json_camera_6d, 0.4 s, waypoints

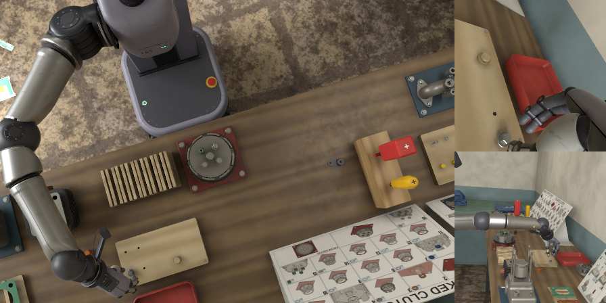R -254 312 1028, 0 11 99, 74 67 -8, 19, tips 13 23 104, 20 55 105, 6 55 105, -8 34 55. Base. Camera 1122, 0 -11 -99
{"arm": {"position": [-0.254, 0.312, 1.028], "rotation": [0.678, -0.731, 0.083, 0.735, 0.673, -0.076], "gripper": 0.019, "thumb": [0.013, 0.023, 0.104], "index": [0.020, 0.055, 0.105], "middle": [0.006, 0.055, 0.105], "ring": [-0.008, 0.034, 0.055]}, "base": [0.000, 0.000, 0.000]}

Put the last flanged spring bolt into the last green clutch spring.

{"arm": {"position": [-0.254, 0.317, 1.056], "rotation": [0.678, -0.731, 0.083, 0.735, 0.673, -0.076], "gripper": 0.019, "thumb": [0.013, 0.023, 0.104], "index": [0.020, 0.055, 0.105], "middle": [0.006, 0.055, 0.105], "ring": [-0.008, 0.034, 0.055]}, "base": [0.000, 0.000, 0.000]}
